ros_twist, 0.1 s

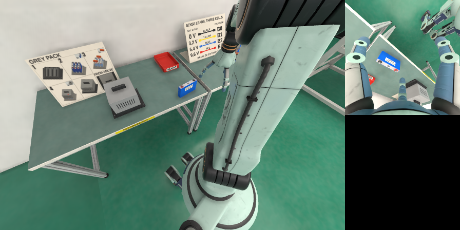R 219 -347 236, 0 0 -100, 0 100 0, 142, tips 0 -82 147, 71 41 147, -71 41 147. Base. Camera 25 162 650, 39 -37 -84, -69 -72 0

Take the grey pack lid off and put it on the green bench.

twist: {linear: {x: 0.000, y: 0.000, z: 0.000}, angular: {x: 0.00, y: 0.00, z: 0.00}}
gripper: {position: 0.142}
thumb: {thumb_x: 0.000, thumb_y: 0.000, thumb_z: 0.000}
index: {index_x: 0.000, index_y: 0.000, index_z: 0.000}
middle: {middle_x: 0.000, middle_y: 0.000, middle_z: 0.000}
cmd_vel: {linear: {x: 0.282, y: -0.052}, angular: {z: -0.24}}
